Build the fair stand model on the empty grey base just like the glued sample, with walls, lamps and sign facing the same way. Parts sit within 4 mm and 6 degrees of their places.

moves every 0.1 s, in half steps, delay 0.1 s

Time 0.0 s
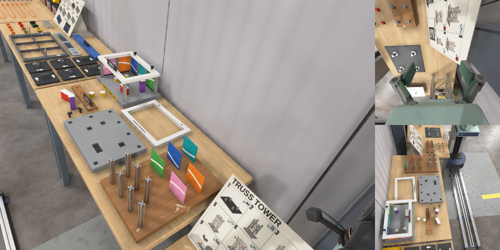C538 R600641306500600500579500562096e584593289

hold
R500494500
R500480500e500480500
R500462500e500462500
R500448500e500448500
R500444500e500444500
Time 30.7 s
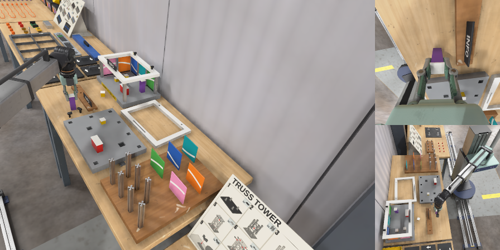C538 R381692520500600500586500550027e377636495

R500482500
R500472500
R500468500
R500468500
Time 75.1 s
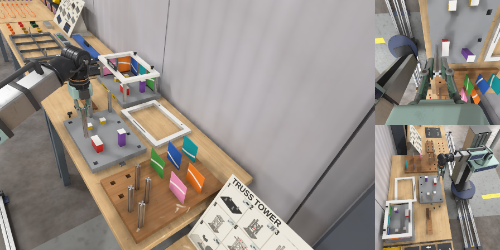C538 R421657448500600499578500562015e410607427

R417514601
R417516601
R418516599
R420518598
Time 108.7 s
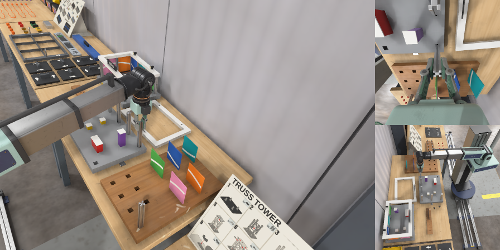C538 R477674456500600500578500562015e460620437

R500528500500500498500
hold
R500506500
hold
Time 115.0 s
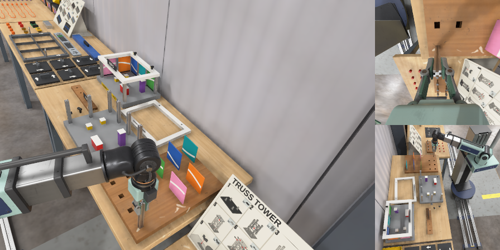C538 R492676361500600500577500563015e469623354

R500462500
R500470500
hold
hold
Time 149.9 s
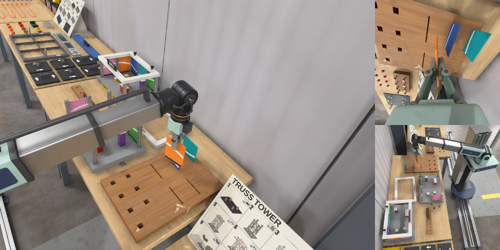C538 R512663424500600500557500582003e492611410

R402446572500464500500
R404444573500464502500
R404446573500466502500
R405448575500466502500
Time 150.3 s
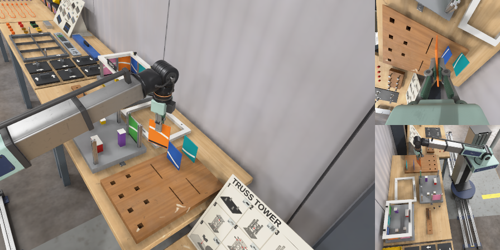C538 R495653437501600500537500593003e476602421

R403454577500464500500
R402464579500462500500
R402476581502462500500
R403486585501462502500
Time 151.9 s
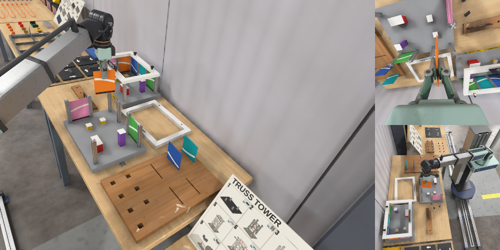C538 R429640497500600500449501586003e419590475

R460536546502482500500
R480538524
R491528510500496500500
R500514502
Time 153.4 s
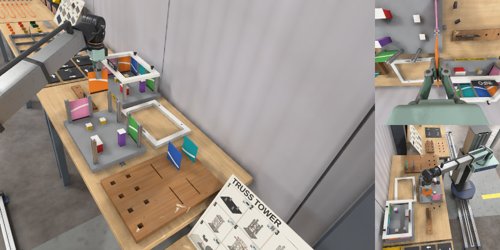C538 R420648507500600500438500579003e412597484

R500514500
R500510500
hold
hold
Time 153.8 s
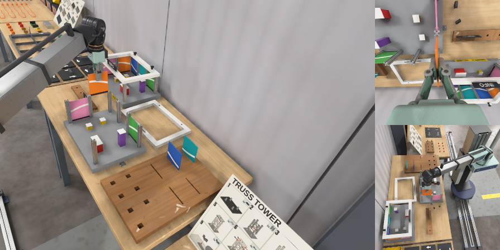C538 R420650507500600500438500579003e412599484

R500500500
hold
R500504500
R500526500
R500554500
R500576500
R500588500
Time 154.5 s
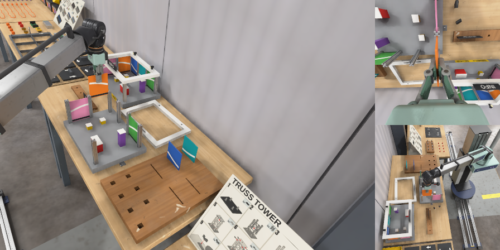C538 R420654507500600500438500579003e412603484

R500590500
R500590500
R500578500
R500564500
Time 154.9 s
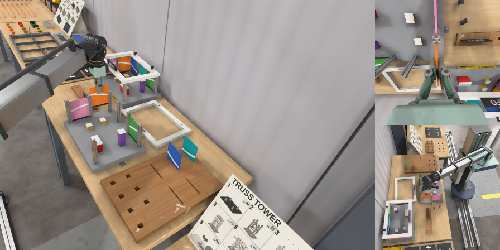C538 R420670507500600500438500579003e412616484

R500546500
R500532500
hold
R500508500
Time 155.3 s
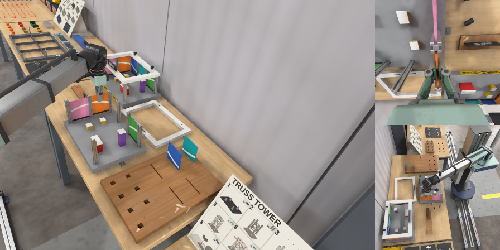C538 R420679507500600500438500579003e412625484

hold
hold
R500502500500500500518
hold
hold
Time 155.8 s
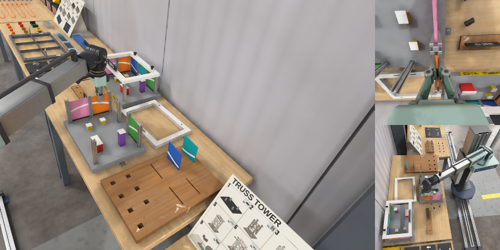C538 R420680507500600500438500579003e412625484

hold
hold
hold
R500480500
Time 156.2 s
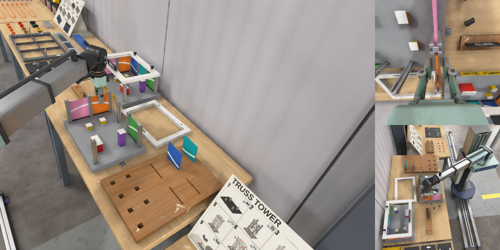C538 R420680507500600500438500579024e412625483

R500446500
R505418497500502500500
R516408492500506500500
R540424479500516500500
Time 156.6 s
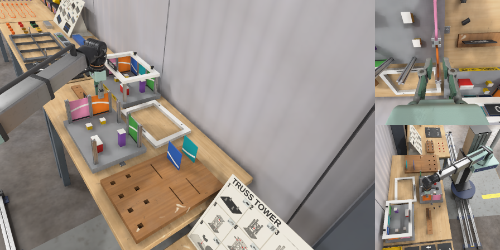C538 R420671507500600500439500579024e412619483

R569452464500528500500
R593480451500538500500
R607494444500542500500
R613500442500546500500
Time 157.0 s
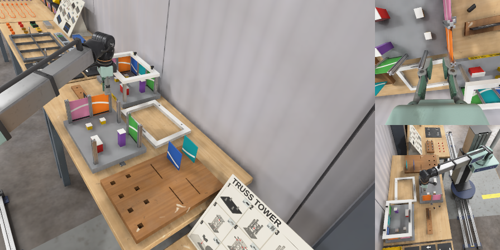C538 R433663501500600500453500588024e421610479

R616502440500546500500
R614502440500546500500
R614502440500546500500
R614502440500546500500
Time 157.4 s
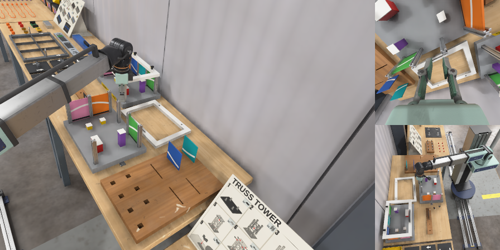C538 R452663490500600500479500598024e438610470

R616502440500546500500
R615502442498546500500
R613502442498546500500
R613502442498546500500
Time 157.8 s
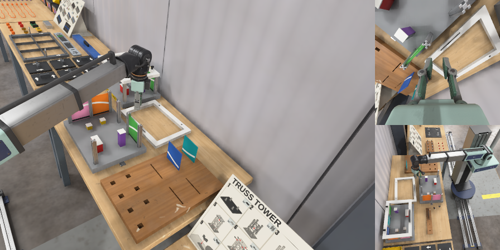C538 R475663479500600500510500600024e460611459

R614502440500546500500
R614502440500546500500
R614502440500546498500
R614502440500546498500
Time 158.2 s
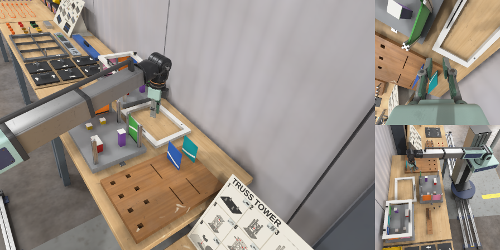C538 R492664470499600500534500594024e474611452

R616502440500546500500
R616502440500546500500
R616502440498546500500
R611506443498544500500
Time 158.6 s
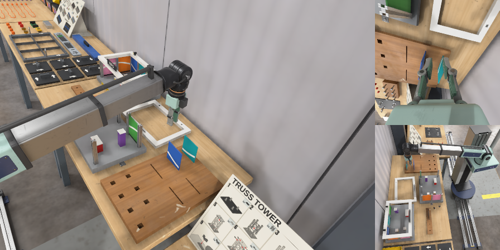C538 R515664458500600500561500579024e497611442

R604512446498542500500
R585526455500534500500
R560542467500524498500
R533546482500514498500
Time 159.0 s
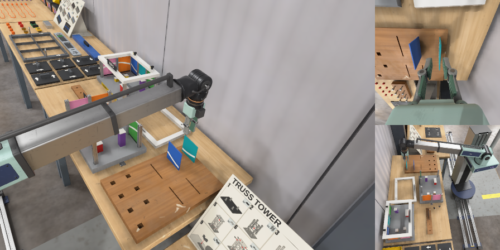C538 R530667451499600500576500565024e509613436

R514540493
R504524499
R500512500
hold
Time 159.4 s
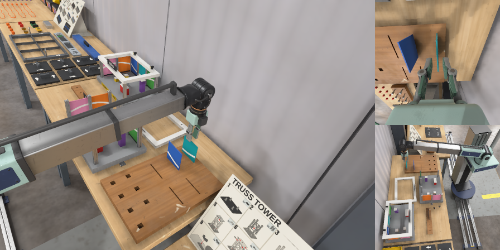C538 R533673449500600500579500562024e513619434

hold
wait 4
R500518500
R500538500
R500558500
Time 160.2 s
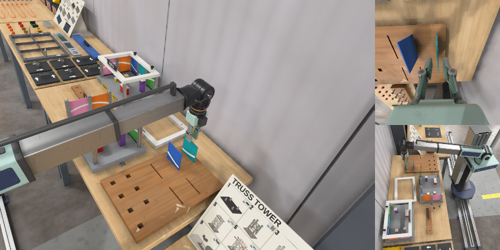C538 R532676449500600500579500562024e512621434

R500562500
R500550500
R500530500
R500514500
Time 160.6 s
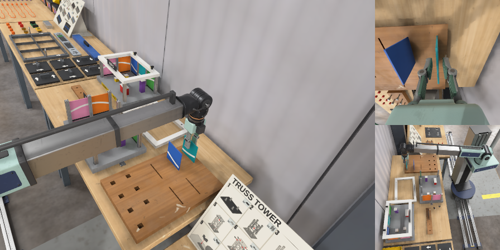C538 R533684449500600500579500562024e512628434

R500506500
hold
R500500500500500500476
hold
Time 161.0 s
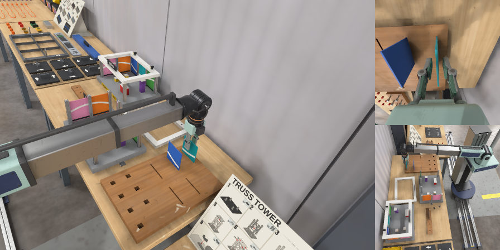C538 R533685449500600500579500562024e512630434

hold
hold
R500498500
R500492500
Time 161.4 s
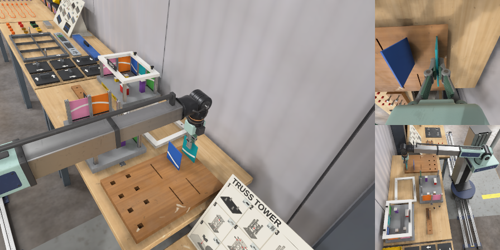C538 R533685449500600500579500562003e512630434

R500484500
R500472500
R500462500
R500460500
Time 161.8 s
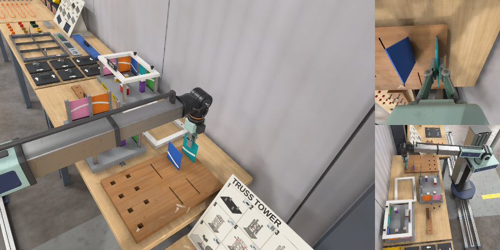C538 R533681449500600500579500562003e512626434

R500464500
R500478500
hold
hold
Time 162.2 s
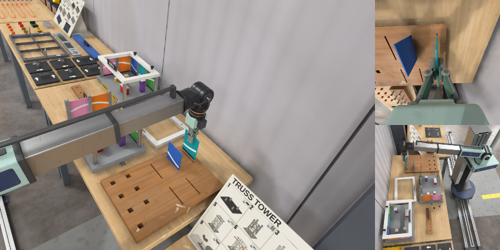C538 R532677449500600500579500562003e512622434

hold
R469484515
R437470530
R406454545
R393450548
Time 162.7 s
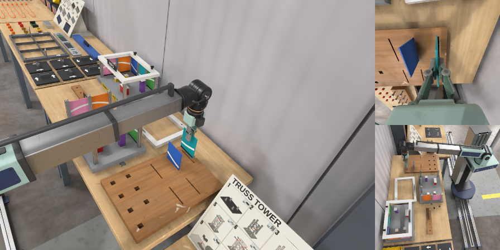C538 R528675451500600500579500562003e509620436

R388448551
R386448552
R386446552
R386446552
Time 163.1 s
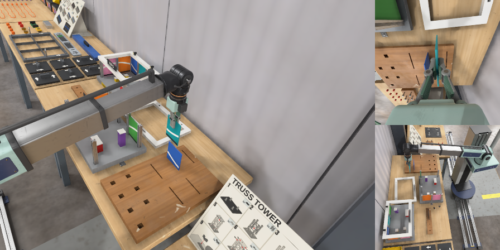C538 R509666460501600500579499562003e491613443

R386446552
R386446552
R386446552
R388446553
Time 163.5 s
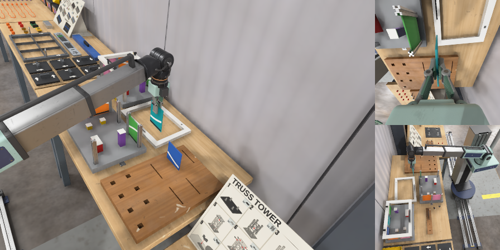C538 R490656469501600500579500562003e473604450

R386446552
R388448553
R390452551
R398462547
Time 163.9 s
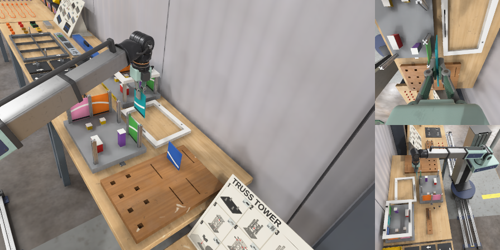C538 R470647478501600500579499562003e455596458

R420486538
R444512525
R472528514
R486528505
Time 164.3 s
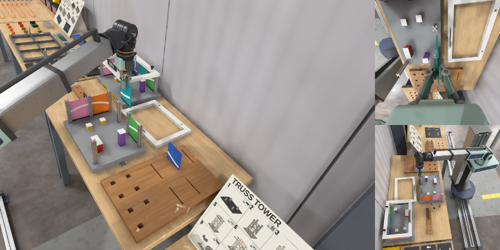C538 R454644485500600500579500562003e441594464

hold
R500506500
hold
hold
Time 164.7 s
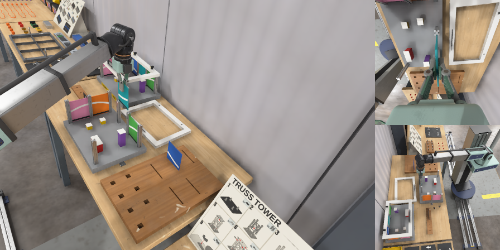C538 R453647485500600500579500562003e441596464

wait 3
R500504500
R500508500
R500512500
R500514498
